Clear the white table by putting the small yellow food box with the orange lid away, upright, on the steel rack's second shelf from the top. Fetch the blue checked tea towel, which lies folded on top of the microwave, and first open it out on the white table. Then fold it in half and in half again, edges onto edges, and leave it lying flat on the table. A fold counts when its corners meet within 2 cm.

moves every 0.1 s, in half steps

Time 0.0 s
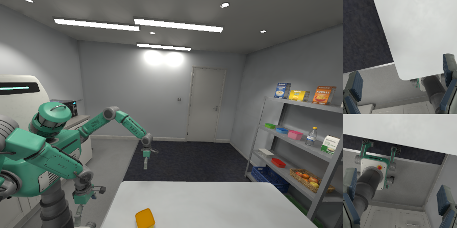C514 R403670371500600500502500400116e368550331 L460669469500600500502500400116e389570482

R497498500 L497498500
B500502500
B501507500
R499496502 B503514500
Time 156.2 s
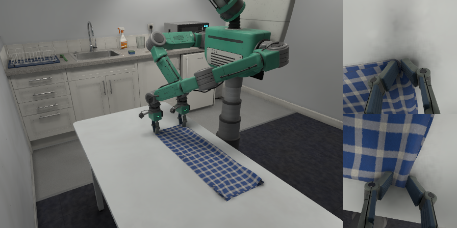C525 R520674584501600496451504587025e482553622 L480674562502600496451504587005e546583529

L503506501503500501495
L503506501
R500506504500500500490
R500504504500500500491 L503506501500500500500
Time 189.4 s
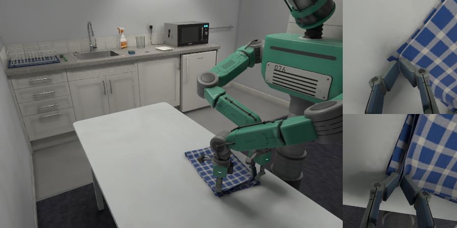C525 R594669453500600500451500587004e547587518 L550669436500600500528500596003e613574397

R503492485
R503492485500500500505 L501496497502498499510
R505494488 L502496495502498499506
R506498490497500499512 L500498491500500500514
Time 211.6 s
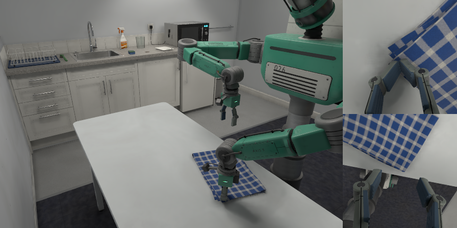C525 R569624498501600500450500587060e526555569 L554673428500600500528500596002e618577390

L503494505500500500495
L505492504
L504492503
hold
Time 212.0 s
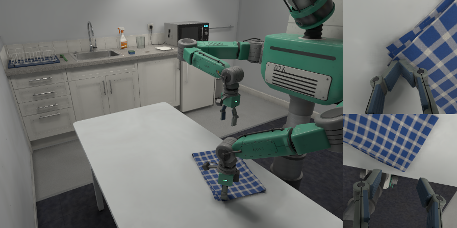C525 R569624498501600500450500587060e526555569 L554672428500600500528500596000e618576390

L503494501
L501492502
L498490501
L493490504
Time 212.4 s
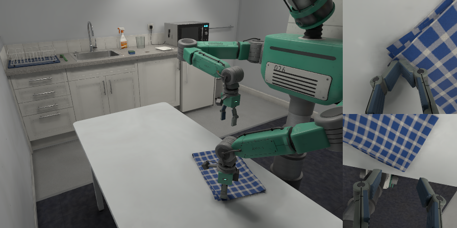C525 R569624498501600500450500587060e526555569 L554671429500600500528500596000e618576390

L489490505
L488492508
L489492505
L493496504
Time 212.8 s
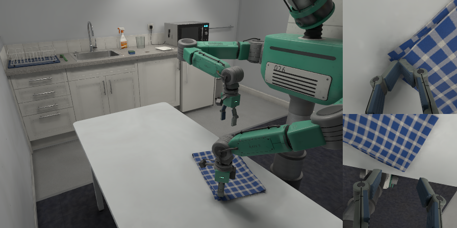C525 R569624498501600500450500587060e526555569 L551670430500600500528500596000e616575392

L495496503
L499498503
hold
hold
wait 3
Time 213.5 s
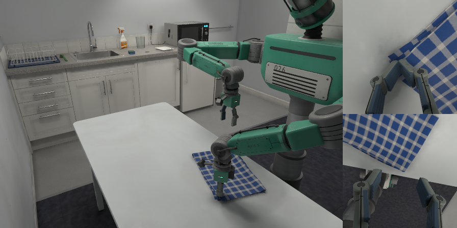C525 R569624498501600500450500587060e526555569 L550670430500600500528500596000e616576393

L504496498
hold
hold
hold
L505492497500510500510
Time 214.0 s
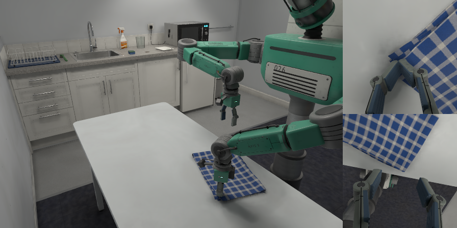C525 R569624498501600500450500587060e526555569 L550670430500600500528500596000e616575393

L506488495500520500500
L508482494500530500500e505496493
L510480493500536500513e506496490
L511480490500540500500e504494491
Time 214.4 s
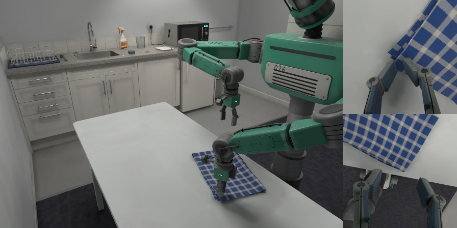C525 R569625498501600500450500587060e526555569 L552667429500600500549500587013e617574391

L511486490498540501500e506494490
L509490491498538501500
L512500494497538499500
L512502492496538497500
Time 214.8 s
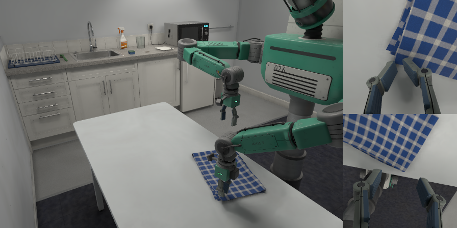C525 R569624498501600500450500587060e526555569 L553666427500600498571501570013e618572389

L512504492496540497500
L510502493498540496500e501506502
L512502492498538496500e504508498
L511502490496538497500e504506498
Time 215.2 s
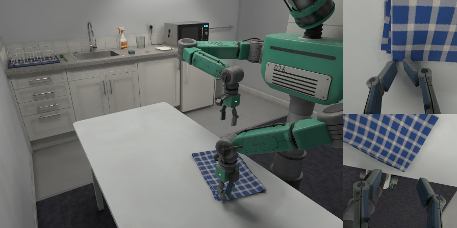C525 R569625498501600500450500587060e526555569 L555667425502600496588500548013e618572389

L511504490496538497500
L510504493497534499500
L511508495497528499500
L507512496497518499500
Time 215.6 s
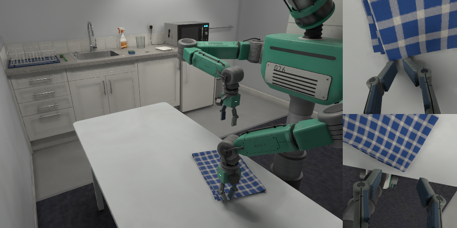C525 R569624498501600500450500587060e526555569 L557669424502600493596500527013e618572389

L504518498
L502520499
L503518501
L503510501501500502500
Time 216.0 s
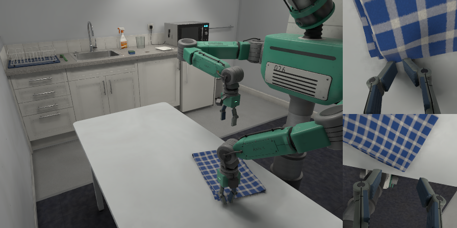C525 R569624498501600500450500587060e526555569 L556673424502600493597500525013e618574390

L502504499
L502504499
L498504501
L495504503
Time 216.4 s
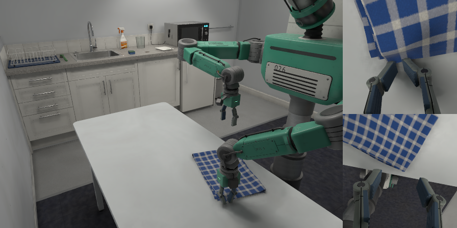C525 R570624498501600500450500587060e526555569 L556673424501600493597500525012e618575390

L493504504
L491504505
L490504503
L490504503
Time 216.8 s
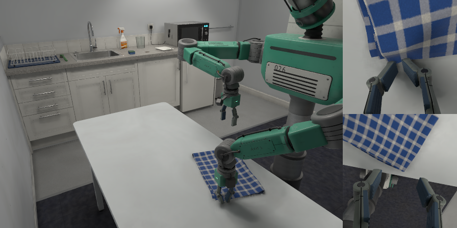C525 R570624498501600500450500587060e526555569 L554673425501600493597500525012e616575392

L493504504
L495504503
L496502502
L498494501e498508505
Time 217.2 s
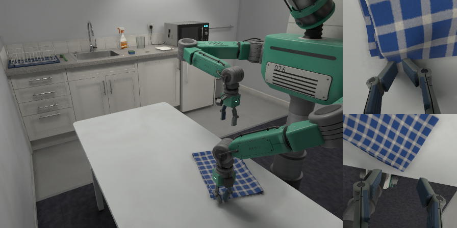C525 R570624498501600500450500587060e526555569 L552673425501600493597500525012e615575394

L503484501e503500496
L508468498500498500500e505488488
L515452499503496501500
L526440498505492502500
